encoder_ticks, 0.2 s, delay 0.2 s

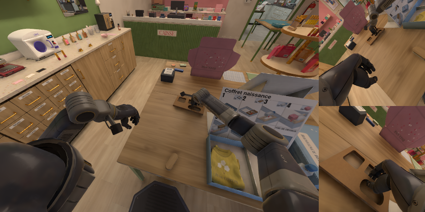R joints 11 69 -81 47 39 -53 50, 704 -85 26, 3 -1 -100, 100 -4 3, 7, tips 16 35 124, 21 58 126, 4 56 125, -12 54 122, -28 53 109. L joints 82 59 -67 139 70 -92 18, 340 209 193, 0 0 -100, -90 44 0, 15, tips 15 -32 125, 21 -62 125, 4 -62 126, -13 -62 122, -28 -64 109. Torso joints 578. Base. Head 14 48. Camera 111 21 618, 65 17 -74, 25 -97 0
2178,2830,1122,2585,2497,1446,2612,7,16,35,124,21,58,126,4,56,125,-12,54,122,-28,53,109,2976,2725,1282,3626,2847,1001,2254,15,15,-32,125,21,-62,125,4,-62,126,-13,-62,122,-28,-64,109,578,0,0,2048,2211,2589

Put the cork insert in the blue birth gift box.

2191,2850,1136,2645,2499,1391,2626,0,18,62,112,20,43,119,5,47,121,-12,51,120,-27,54,109,2976,2725,1282,3627,2847,1001,2254,15,15,-32,125,21,-61,126,4,-61,126,-13,-62,122,-28,-64,109,578,0,0,2048,2211,2589
